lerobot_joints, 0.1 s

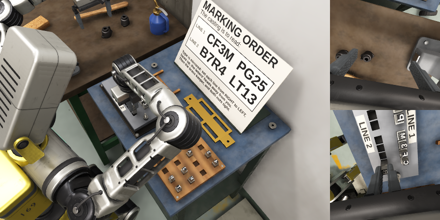R joints 123 17 -110 105 -61 75 2, 371 -22 66, 0 0 -100, 97 -24 0, 12. L joints 122 43 -109 66 -70 102 -82, 518 323 164, 0 0 -100, -97 23 0, 110. Torso joints 355. Base. Camera 52 -487 912, 38 37 -85, 67 -74 -2
{"right_j1.pos": 123.0, "right_j2.pos": 17.3, "right_j3.pos": -109.8, "right_j4.pos": 104.9, "right_j5.pos": -60.8, "right_j6.pos": 75.0, "right_j7.pos": 1.7, "right_grip.pos": 11, "left_j1.pos": 121.5, "left_j2.pos": 42.5, "left_j3.pos": -108.6, "left_j4.pos": 65.9, "left_j5.pos": -70.4, "left_j6.pos": 102.3, "left_j7.pos": -81.8, "left_grip.pos": 100, "t1.pos": 354.6, "forward.pos": 0.0, "left.pos": 0.0, "turn_left.pos": 0.0}

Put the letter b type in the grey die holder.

{"right_j1.pos": 122.7, "right_j2.pos": 17.3, "right_j3.pos": -110.0, "right_j4.pos": 105.1, "right_j5.pos": -61.2, "right_j6.pos": 74.7, "right_j7.pos": 1.9, "right_grip.pos": 0, "left_j1.pos": 121.5, "left_j2.pos": 42.5, "left_j3.pos": -108.6, "left_j4.pos": 65.9, "left_j5.pos": -70.4, "left_j6.pos": 102.3, "left_j7.pos": -81.8, "left_grip.pos": 100, "t1.pos": 354.6, "forward.pos": -0.2, "left.pos": -0.1, "turn_left.pos": 0.0}
